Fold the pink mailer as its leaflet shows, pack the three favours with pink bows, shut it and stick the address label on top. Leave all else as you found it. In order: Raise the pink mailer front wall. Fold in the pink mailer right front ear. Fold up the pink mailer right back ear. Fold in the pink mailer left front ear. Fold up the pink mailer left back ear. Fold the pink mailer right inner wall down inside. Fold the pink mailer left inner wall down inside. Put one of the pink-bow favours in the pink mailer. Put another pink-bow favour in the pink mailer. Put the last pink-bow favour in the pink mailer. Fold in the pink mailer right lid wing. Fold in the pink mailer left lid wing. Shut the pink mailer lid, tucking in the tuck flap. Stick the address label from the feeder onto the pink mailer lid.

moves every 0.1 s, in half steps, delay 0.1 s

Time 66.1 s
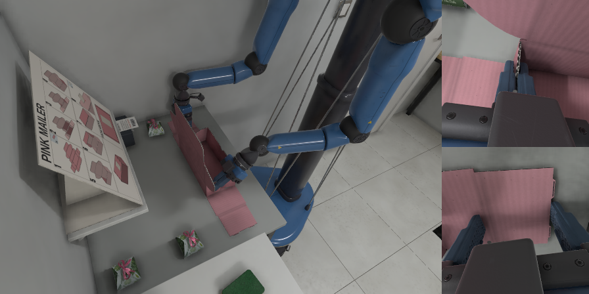C548 R473718475499600495446504584094e549645499 L509706383433565465454499589007e625646408

R501496493489498512500
R503494494484498515500
R503492494480498519500
R501492493479502524500
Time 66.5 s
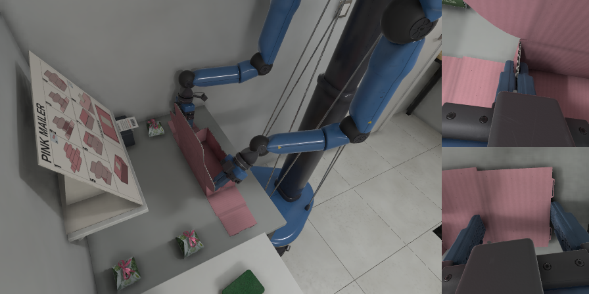C548 R473717475489598486446506584094e555646501 L509706383433565465454499589007e625646408

R501490490479506524500
R499486489482516516500
R496484486488524508496
R495480488489520501500
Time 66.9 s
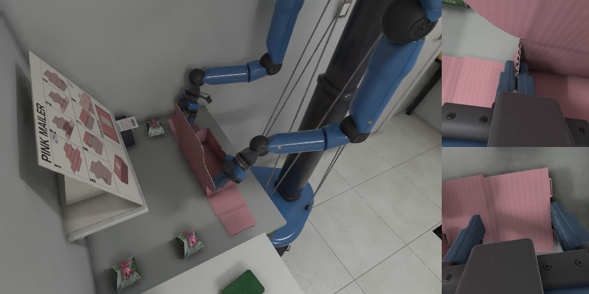C548 R473714474472593476453508588094e566647504 L509706383432565465454499589007e625646408

R495474490487514496486
R498472493488504492500
R505474491492496488484
R505474494496490480500
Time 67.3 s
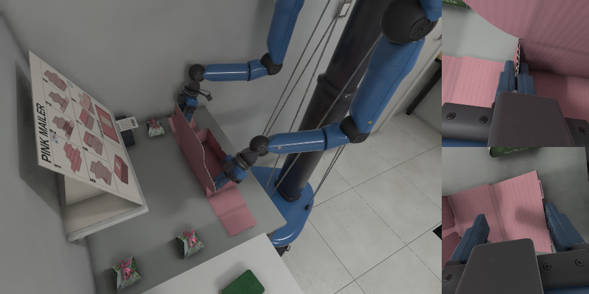C548 R472708473473592472460515591076e566647504 L509706383433565465453499588007e625646408

R509478490497488473478
R508480485499488475500
R510484482500486479500
R512486481500486482500
